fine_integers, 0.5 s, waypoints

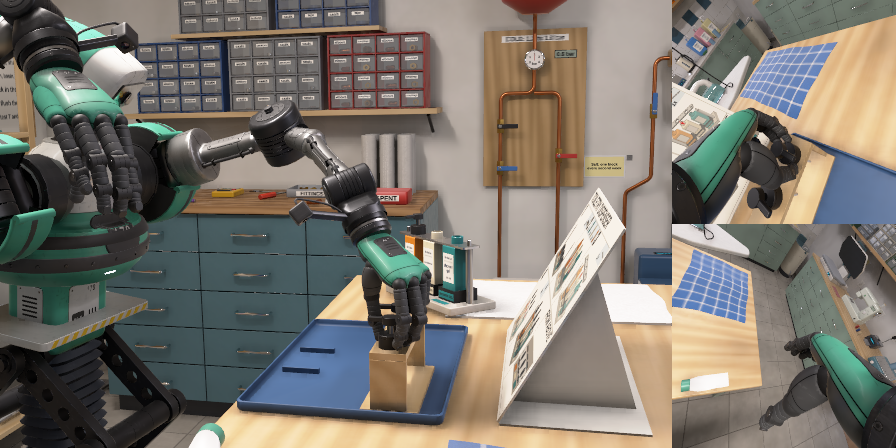R 427 -421 336, 0 0 -100, 91 -43 0, 96, tips 15 -12 123, 21 106 124, 4 106 125, -13 107 122, -28 104 102. L 630 -90 109, 0 0 -100, -87 50 0, 29, tips 15 -24 125, 24 -69 125, 6 -66 125, -10 -40 66, -21 -39 60. Camera 964 -1091 435, -38 91 -16, 93 38 -2
42656,-42083,33577,-26504,-16833,-48,9600,1496,-1196,12309,2111,10566,12424,395,10619,12530,-1254,10669,12162,-2815,10437,10222,63009,-9005,10857,15680,-27213,-8,2887,1530,-2380,12451,2357,-6886,12519,601,-6648,12501,-961,-4002,6621,-2148,-3877,5980

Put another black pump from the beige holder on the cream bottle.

42656,-42085,33576,-26504,-16833,-48,9600,1493,-1193,12310,2113,10562,12425,394,10616,12531,-1256,10666,12164,-2816,10434,10224,63023,-9021,11866,15681,-27213,-11,1157,1535,-3520,12148,2352,-6426,12411,602,-6365,12363,-960,-4004,6241,-2049,-4015,5580
